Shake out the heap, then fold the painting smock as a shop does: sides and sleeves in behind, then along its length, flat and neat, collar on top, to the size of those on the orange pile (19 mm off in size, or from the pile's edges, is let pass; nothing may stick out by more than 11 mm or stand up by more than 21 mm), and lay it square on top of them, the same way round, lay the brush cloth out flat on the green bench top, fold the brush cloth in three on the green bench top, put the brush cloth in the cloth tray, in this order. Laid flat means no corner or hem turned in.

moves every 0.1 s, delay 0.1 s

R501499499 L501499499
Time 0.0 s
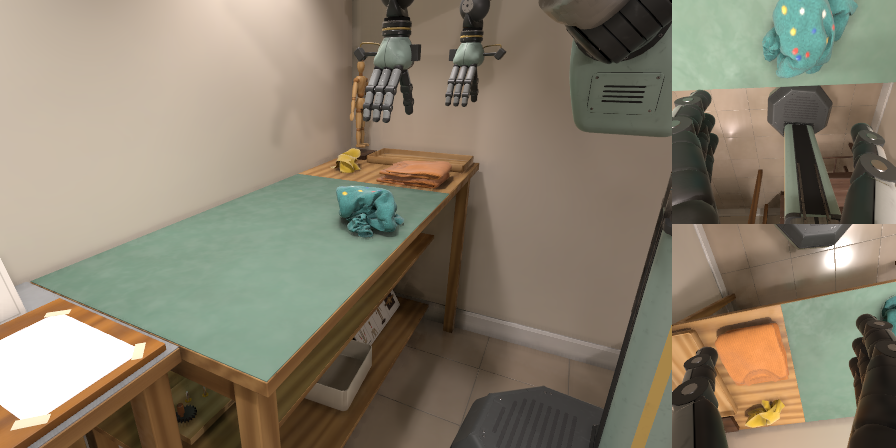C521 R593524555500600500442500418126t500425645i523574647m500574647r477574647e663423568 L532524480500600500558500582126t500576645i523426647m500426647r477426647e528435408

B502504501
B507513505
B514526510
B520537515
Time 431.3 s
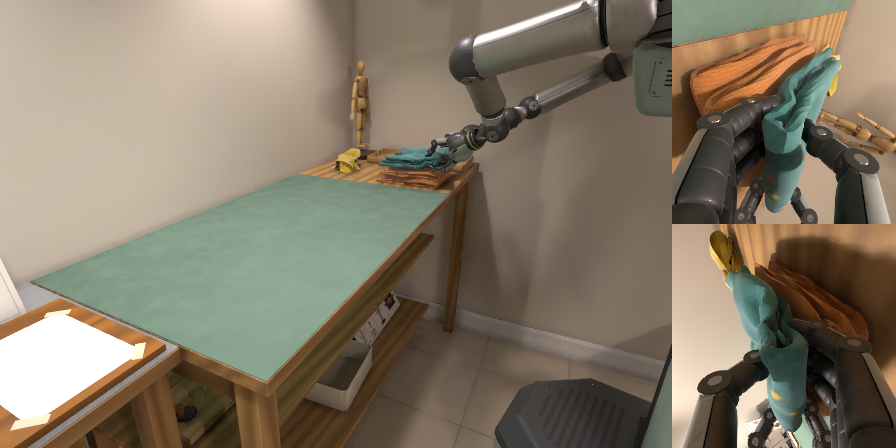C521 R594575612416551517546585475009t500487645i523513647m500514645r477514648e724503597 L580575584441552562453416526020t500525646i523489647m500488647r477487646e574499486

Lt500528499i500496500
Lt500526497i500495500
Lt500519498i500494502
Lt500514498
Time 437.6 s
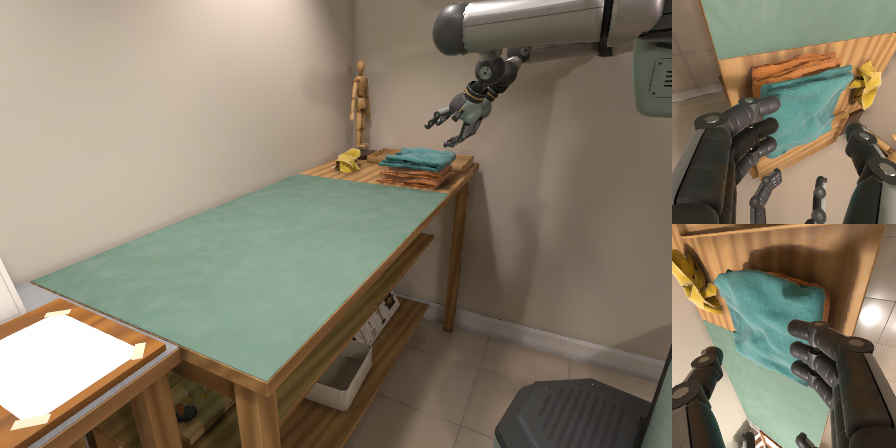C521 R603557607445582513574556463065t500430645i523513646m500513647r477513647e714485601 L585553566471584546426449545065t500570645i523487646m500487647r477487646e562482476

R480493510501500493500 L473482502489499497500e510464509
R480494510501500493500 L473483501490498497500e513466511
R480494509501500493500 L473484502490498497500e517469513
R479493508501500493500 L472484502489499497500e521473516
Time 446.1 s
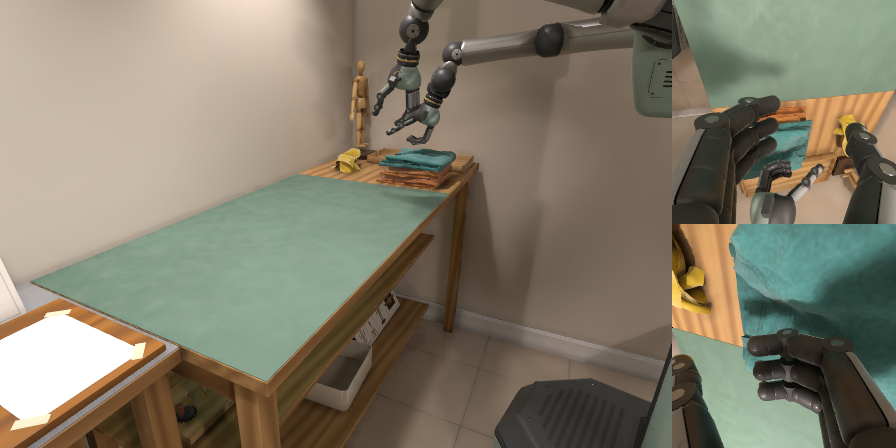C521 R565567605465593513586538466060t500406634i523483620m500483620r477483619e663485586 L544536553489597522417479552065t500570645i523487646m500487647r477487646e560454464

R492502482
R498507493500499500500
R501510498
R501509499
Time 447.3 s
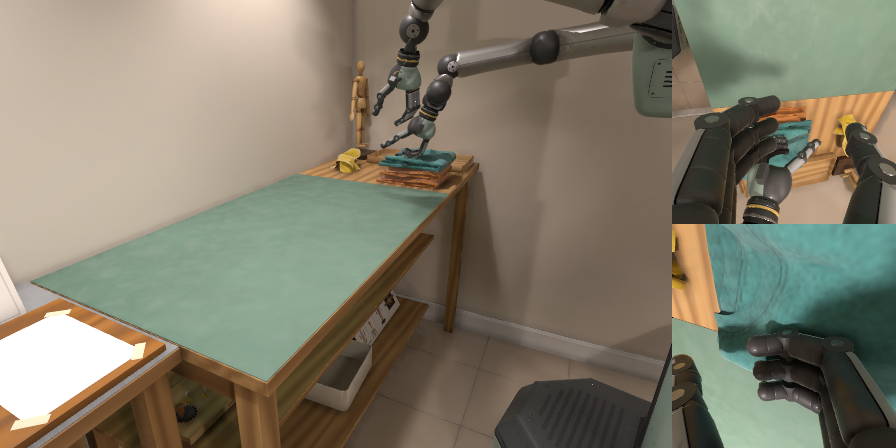C521 R561576597464593512588537470060t500406634i523483620m500483620r477483619e658490583 L544536553489597522417479552065t500570645i523487646m500487647r477487646e560454464

hold
R501499499
R502492499
R502486499
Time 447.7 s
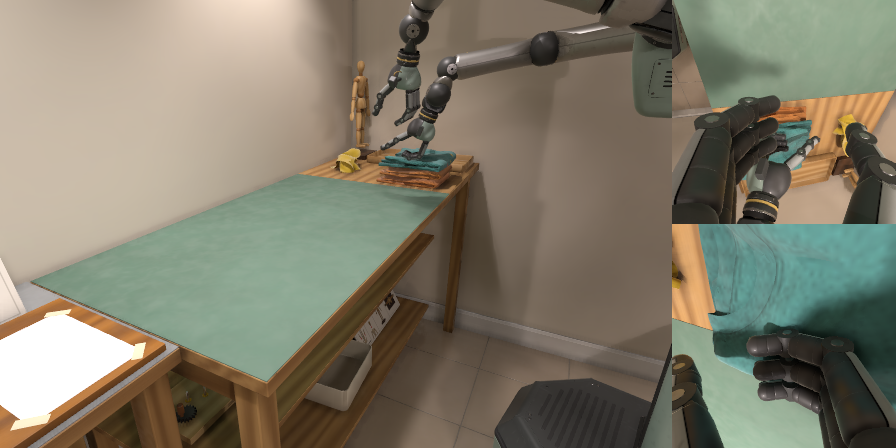C521 R560577596465593512588537470060t500406634i523483620m500483620r477483619e658491582 L544536553489597522417479552065t500570645i523487646m500487647r477487646e560454464

R501483499
R500482499
R500481499
R501483500
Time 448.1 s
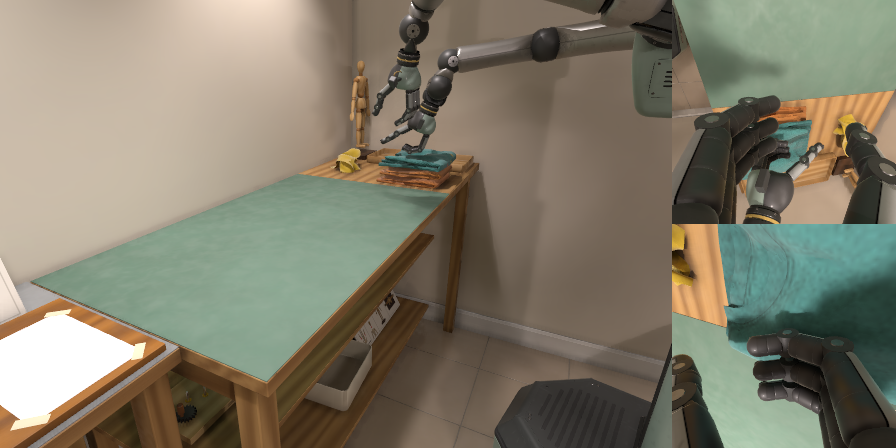C521 R560571596464593512588538470060t500406634i523483620m500483620r477483619e658488583 L544536553489597522417479552065t500570645i523487646m500487647r477487646e560454464

R502490500
hold
R501499499
hold
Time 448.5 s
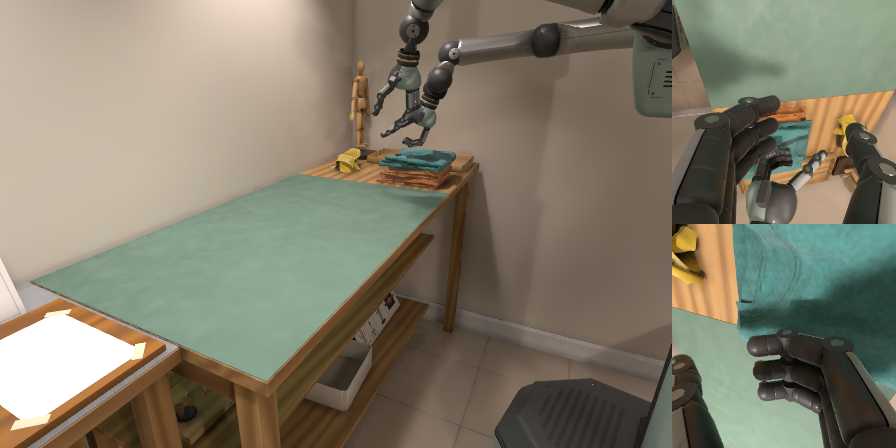C521 R561567596464593512588537470060t500406634i523483620m500483620r477483619e659485584 L544536553489597522417479552065t500570645i523487646m500487647r477487646e560454464

hold
B501500500
B504500501
B507500502
B508500503
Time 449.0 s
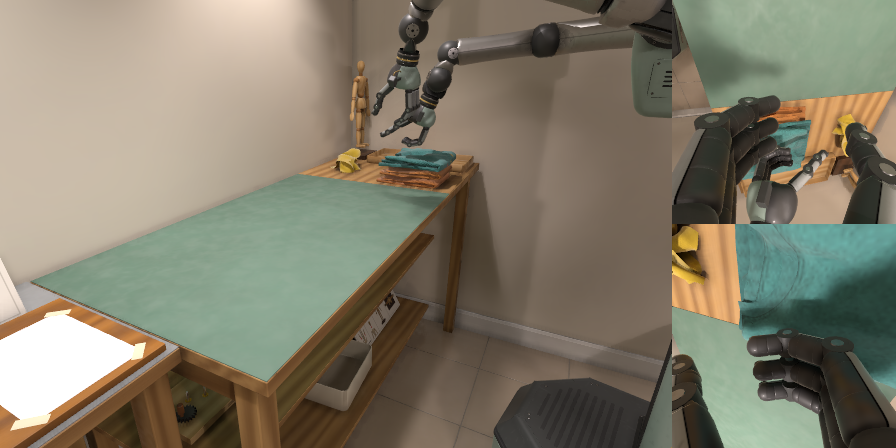C521 R560566596464593512588538470060t500406634i523483620m500483620r477483619e658485584 L544536554489597522417478552065t500570645i523487646m500487647r477487646e559454465

B509500503
B508500503
B507499502
B505499502
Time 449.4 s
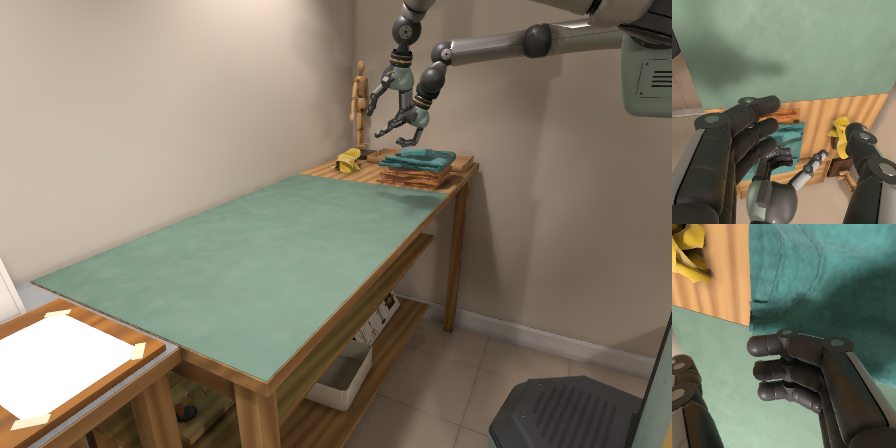C521 R555567598464593511588537471060t500406634i523483620m500483620r477483619e654485586 L540536555489597522417479551065t500570645i523487646m500487647r477487646e556454466

hold
B501500500
hold
hold
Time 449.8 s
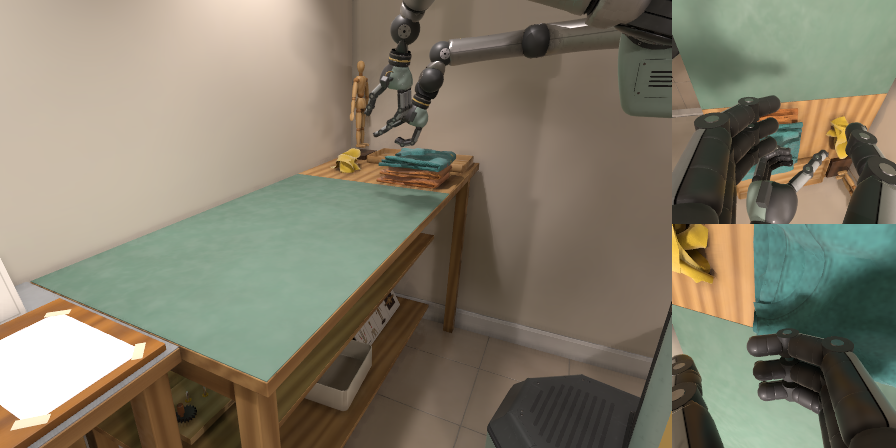C521 R554566598464593511588537471060t500406634i523483620m500483620r477483619e653485587 L539536556489597522417479551065t500570645i523487646m500487647r477487646e555454467

B501500501
hold
B502500501
B503500501
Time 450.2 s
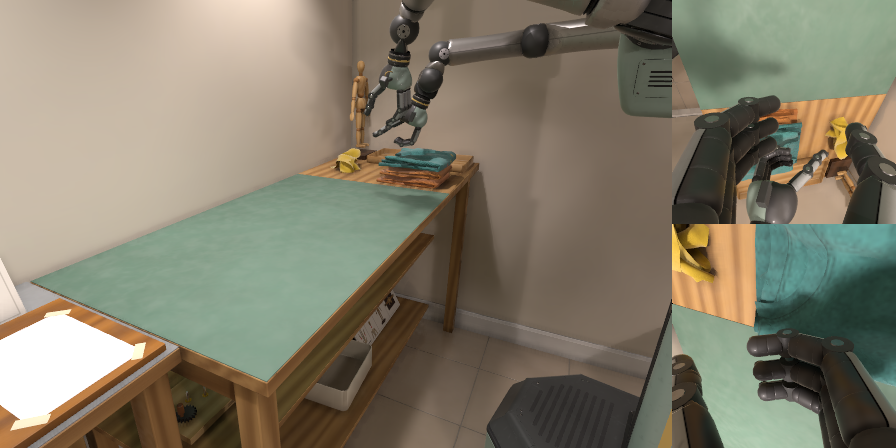C521 R554567598464593511588537471060t500406634i523483620m500483620r477483619e652485587 L538536556489597522417479551065t500570645i523487646m500487647r477487646e555454467

B503500501
B503500500
B503500501
B503500501
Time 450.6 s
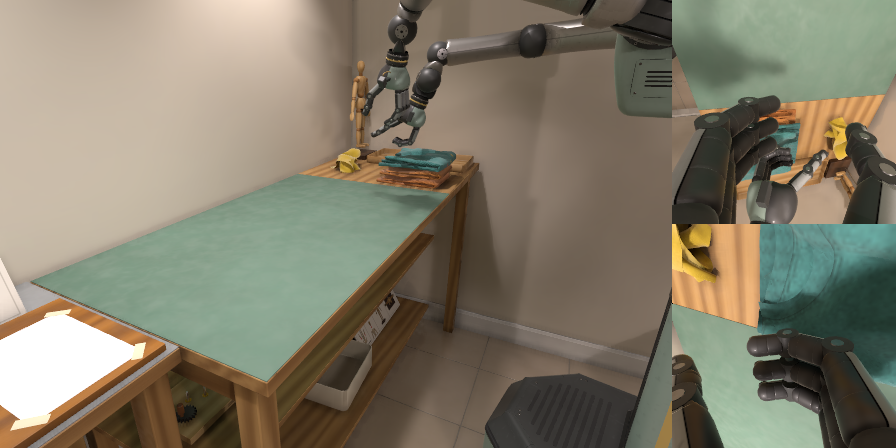C521 R552567599464593511588537471060t500406634i523483620m500483620r477483619e651485588 L537536556489597522417479551065t500570645i523487646m500487647r477487646e554454467

B503500501
B504500501
B505500502
B505500502
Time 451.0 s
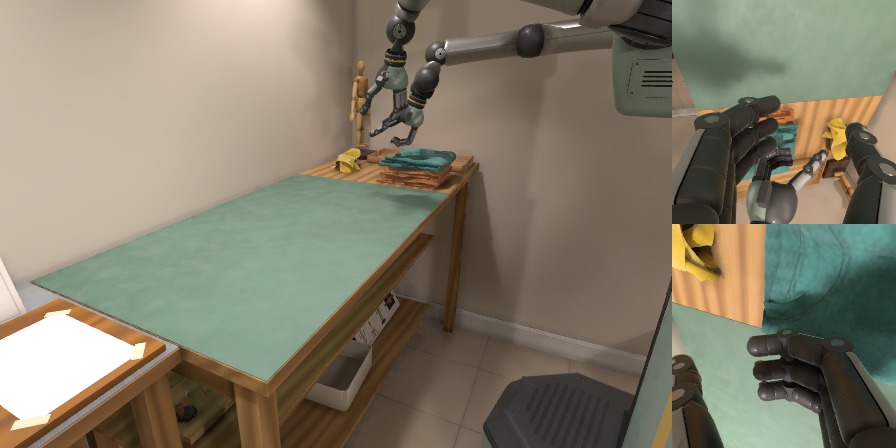C521 R551566600464593511588538472060t500406634i523483620m500483620r477483619e649485589 L536536557489597522416479550065t500570645i523487646m500487647r477487646e553454468

B504500501
B504500501
B505500502
B505500502
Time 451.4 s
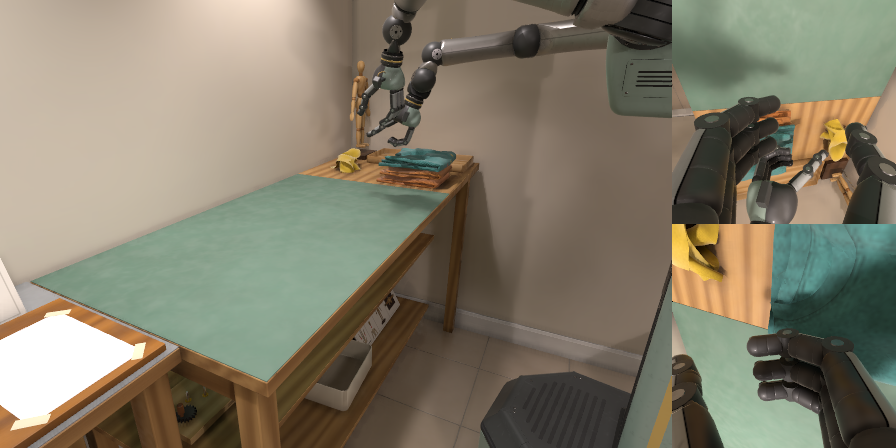C521 R549567600464593511588537472060t500406634i523483620m500483620r477483619e647485590 L534536557488597522416479550065t500570645i523487646m500487647r477487646e551454469

B505500502
B506500502
B506500502
B505500502
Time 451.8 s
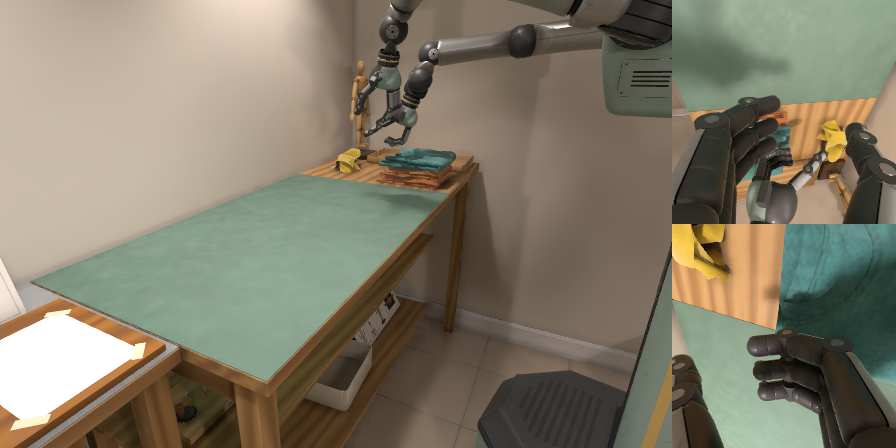C521 R546566601464593511589537473060t500406634i523483620m500483620r477483619e645485591 L531536558488597522416479549065t500570645i523487646m500487647r477487646e549454469

B505499502
B505499502
B505500501
B506500501
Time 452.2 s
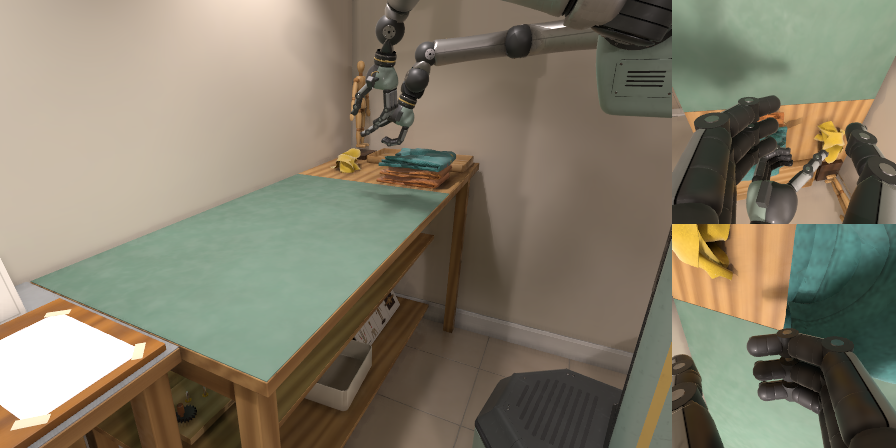C521 R543566602464593511589537473060t500406634i523483620m500483620r477483619e642485593 L529536559488597522415479549065t500570645i523487646m500487647r477487646e548454470

B506500502
B505500502
B504500502
B505500502
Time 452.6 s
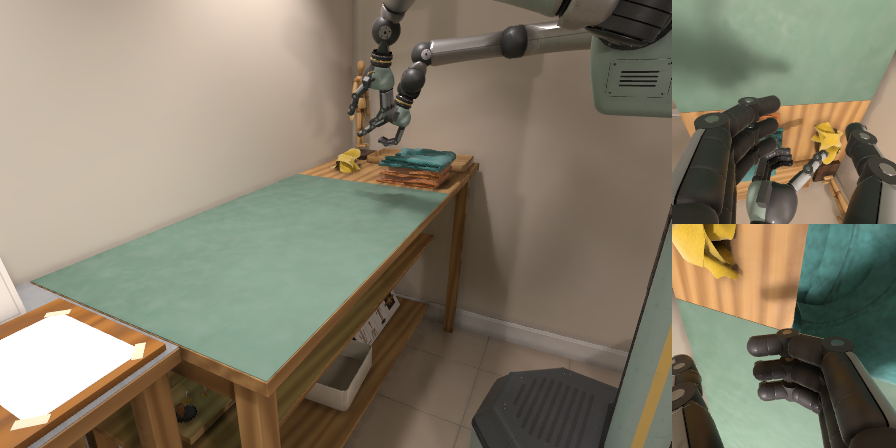C521 R541567603464593510589537474060t500406634i523483620m500483620r477483619e640485594 L527536560488597522415479549065t500570645i523487646m500487647r477487646e546454471

B505500501
B504500501
B504500502
B504500502
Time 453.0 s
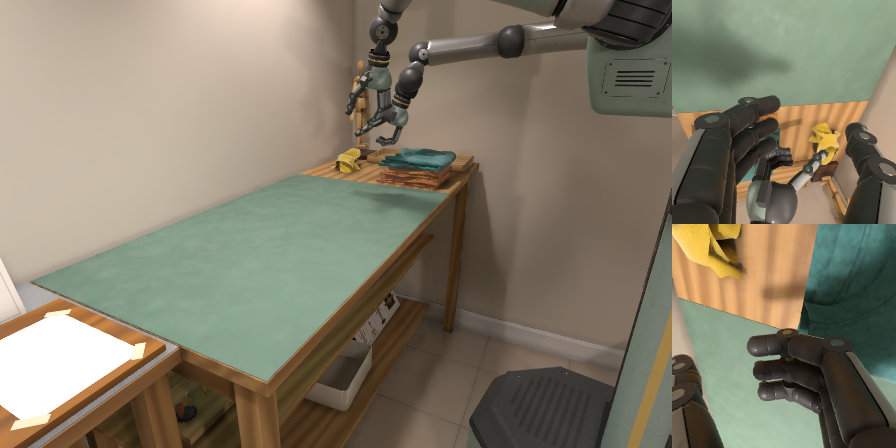C521 R539567603464593510589537474060t500406634i523483620m500483620r477483619e638485595 L525536560488597522415479548065t500570645i523487646m500487647r477487646e544454472

B504500501
B503500501
B503500501
B503500501
